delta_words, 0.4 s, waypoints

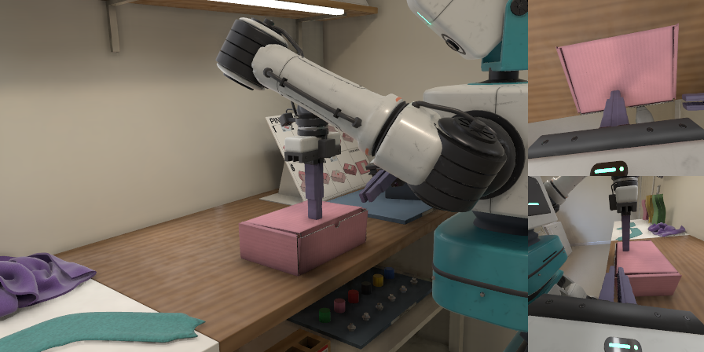R 227 272 1069, -62 30 -73, -70 22 68, 7. L 96 282 977, 0 100 -1, 70 0 72, 0. Base. Camera 380, -1 20 98, 100 4 0

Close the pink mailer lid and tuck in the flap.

R right 0 open 1 L down 6 open 1 B500500500
